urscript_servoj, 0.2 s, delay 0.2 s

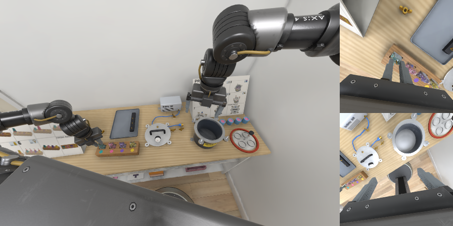R joints 115 6 -98 105 -79 23 -171, 456 -34 1134, 0 0 -100, 0 -100 0, 110. L joints 35 84 -62 123 -68 -21 166, 301 493 874, 5 1 -100, 66 -75 3, 17. Torso joints 803. Base. Camera 125 19 1494, 62 16 -77, 25 -97 0
servoj([2.0060, 0.1086, -1.7057, 1.8255, -1.3745, 0.3966, -2.9857]) # right
rq_move(0) # right
servoj([0.6163, 1.4663, -1.0862, 2.1534, -1.1791, -0.3614, 2.8890]) # left
rq_move(215) # left
set_torso([0.803])
set_base([0.000, 0.000, 0.0000])

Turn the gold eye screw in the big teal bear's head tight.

rq_move(255) # left
set_base([0.000, 0.000, 0.0002])
